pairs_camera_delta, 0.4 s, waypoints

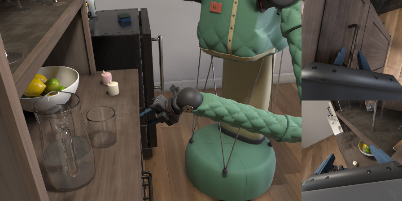R -161 -418 1083, -22 82 -53, -95 -7 30, 110. L -15 70 1196, -70 34 62, 66 64 39, 36. Camera 707, -5 -87 -49

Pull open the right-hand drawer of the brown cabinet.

R: position x=+1 y=-1 z=+0 rotation rx=+0.0 ry=-0.1 rz=+0.1 | L: position x=-5 y=+3 z=+4 rotation rx=-0.1 ry=-0.1 rz=+0.0
